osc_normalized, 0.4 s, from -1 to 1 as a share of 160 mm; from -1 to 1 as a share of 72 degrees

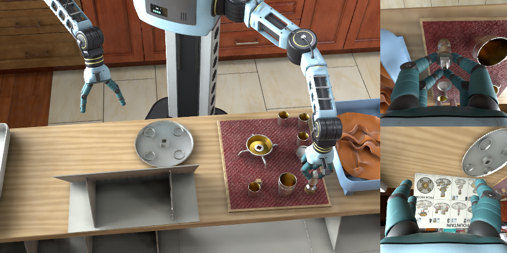R 519 -79 206, 38 27 -88, -58 82 0, 112, tips 19 -66 131, 19 66 131, -19 66 131, -19 -66 131. L 450 635 93, 0 0 -100, 40 -92 0, 18, tips 19 18 131, 19 -16 131, -19 -7 131, -19 7 131. Base. Camera 1494 602 1525, -58 -22 -78, -36 93 0

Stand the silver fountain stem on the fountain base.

[0.000, 0.000, 0.000, 0.000, 0.000, 0.000, -1.00, 0.000, 0.000, 0.000, 0.000, 0.000, 0.000, 0.000, 0.000, 0.000, 0.000, 0.000, 0.000, 0.000, 0.000, 0.000, 0.000, 0.000, 0.000, 1.00, 0.000, -0.122, -0.058, 0.000, 0.181, -0.104, 0.000, 0.161, -0.119, 0.000, -0.161, -0.119, 0.000, 0.000, 0.000]
